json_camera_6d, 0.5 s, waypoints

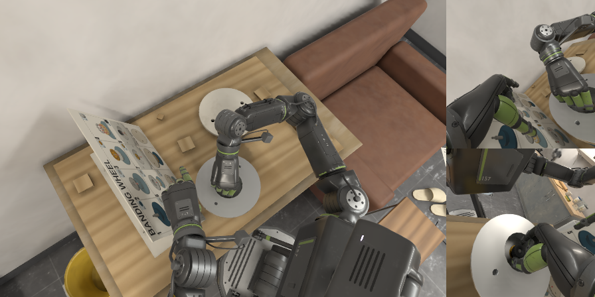R 15 113 821, -9 41 91, -2 91 -41, 16, tips 15 25 124, 14 70 126, 6 43 74, -10 40 66, -21 39 59. L -92 109 675, -17 -2 98, 20 98 5, 71, tips 15 12 123, 15 -104 124, 6 -43 74, -10 -40 67, -21 -39 60. Base. Camera 904, 8 -40 -91
{"right": {"position": [0.015, 0.113, 0.821], "rotation": [0.996, 0.054, 0.070, -0.021, 0.911, -0.412], "gripper": 0.016, "thumb": [0.015, 0.025, 0.124], "index": [0.014, 0.070, 0.126], "middle": [0.006, 0.043, 0.074], "ring": [-0.010, 0.040, 0.066], "little": [-0.021, 0.039, 0.059]}, "left": {"position": [-0.092, 0.109, 0.675], "rotation": [0.964, -0.205, 0.168, 0.199, 0.979, 0.051], "gripper": 0.071, "thumb": [0.015, 0.012, 0.123], "index": [0.015, -0.104, 0.124], "middle": [0.006, -0.043, 0.074], "ring": [-0.010, -0.040, 0.067], "little": [-0.021, -0.039, 0.060]}, "base": [0.000, 0.000, 0.000]}

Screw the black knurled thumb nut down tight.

{"right": {"position": [0.016, 0.113, 0.822], "rotation": [0.793, 0.583, -0.178, -0.603, 0.709, -0.364], "gripper": 0.000, "thumb": [0.016, 0.038, 0.122], "index": [0.017, 0.055, 0.122], "middle": [0.007, 0.043, 0.069], "ring": [-0.010, 0.040, 0.062], "little": [-0.020, 0.040, 0.055]}, "left": {"position": [-0.091, 0.109, 0.675], "rotation": [0.964, -0.204, 0.168, 0.199, 0.979, 0.051], "gripper": 0.071, "thumb": [0.016, 0.012, 0.123], "index": [0.015, -0.106, 0.124], "middle": [0.006, -0.043, 0.074], "ring": [-0.010, -0.040, 0.067], "little": [-0.021, -0.039, 0.060]}, "base": [0.000, 0.000, 0.000]}
